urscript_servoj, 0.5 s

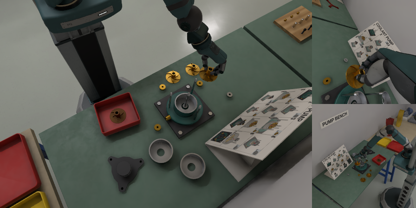R joints -37 40 103 0 0, 532 378 207, 0 0 -100, 80 60 0, 13, tips 16 31 124, 21 61 126, 4 58 124. Torso joints 810. Base. Camera 841 -34 837, -39 22 -89, 48 88 0
servoj([-0.6491, 0.7050, 1.7976, -0.0086, 0.0069])
rq_move(220)
set_thumb([0.016, 0.031, 0.124])
set_index([0.021, 0.061, 0.126])
set_middle([0.004, 0.058, 0.124])
set_torso([0.810])
set_base([0.000, 0.000, 0.0000])

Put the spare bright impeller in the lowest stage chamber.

servoj([-0.4907, 0.6139, 1.9201, -0.0400, 0.0002])
rq_move(255)
set_thumb([0.017, 0.050, 0.117])
set_index([0.020, 0.045, 0.120])
set_middle([0.004, 0.052, 0.122])
